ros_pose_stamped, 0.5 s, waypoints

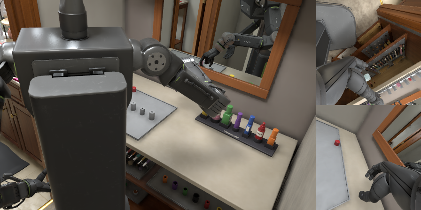R 467 -474 952, 1 -1 -100, 98 -20 2, 38, tips 13 14 104, 20 65 105, 5 65 105, -8 33 55, -18 33 50. L 146 114 815, 64 -73 22, -5 25 97, 81, tips 13 10 103, 18 -89 104, 3 -90 105, -11 -90 102, -24 -88 86. Base. Camera -620 -2 1621, 78 -28 -56, -28 -96 8
right_pose: {position: {x: 0.4669, y: -0.4742, z: 0.9520}, orientation: {x: 0.774, y: 0.633, z: 0.004, w: 0.007}}
right_gripper: {position: 0.0383}
right_thumb: {thumb_x: 0.0128, thumb_y: 0.0139, thumb_z: 0.1040}
right_index: {index_x: 0.0197, index_y: 0.0647, index_z: 0.1053}
right_middle: {middle_x: 0.0052, middle_y: 0.0649, middle_z: 0.1047}
right_ring: {ring_x: -0.0084, ring_y: 0.0333, ring_z: 0.0552}
right_little: {little_x: -0.0180, little_y: 0.0326, little_z: 0.0497}
left_pose: {position: {x: 0.1463, y: 0.1139, z: 0.8154}, orientation: {x: 0.569, y: 0.256, z: 0.230, w: 0.747}}
left_gripper: {position: 0.0806}
left_thumb: {thumb_x: 0.0127, thumb_y: 0.0103, thumb_z: 0.1033}
left_index: {index_x: 0.0177, index_y: -0.0890, index_z: 0.1043}
left_middle: {middle_x: 0.0033, middle_y: -0.0895, middle_z: 0.1053}
left_ring: {ring_x: -0.0105, ring_y: -0.0901, ring_z: 0.1021}
left_little: {little_x: -0.0236, little_y: -0.0879, little_z: 0.0857}
base: {forward: 0.0000, left: 0.0000, turn_left: 0.000}

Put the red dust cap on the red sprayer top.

right_pose: {position: {x: 0.5776, y: -0.3722, z: 0.9209}, orientation: {x: 0.694, y: 0.720, z: 0.003, w: 0.000}}
right_gripper: {position: 0.0387}
right_thumb: {thumb_x: 0.0129, thumb_y: 0.0139, thumb_z: 0.1040}
right_index: {index_x: 0.0197, index_y: 0.0648, index_z: 0.1053}
right_middle: {middle_x: 0.0051, middle_y: 0.0650, middle_z: 0.1047}
right_little: {little_x: -0.0178, little_y: 0.0327, little_z: 0.0496}
left_pose: {position: {x: 0.1466, y: 0.1140, z: 0.8152}, orientation: {x: 0.569, y: 0.255, z: 0.230, w: 0.747}}
